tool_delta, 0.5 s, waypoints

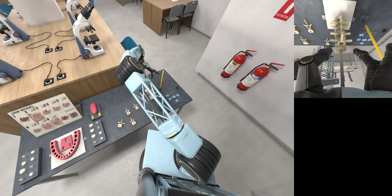R 9 738 709, 33 86 -38, 84 -9 53, 64, tips 0 -45 176, 30 123 158, 0 43 178, -30 124 158. Camera 998, 0 84 54, 100 0 0

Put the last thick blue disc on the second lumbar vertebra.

R540594482513503519501t500499500i500501499m500500500r500500500
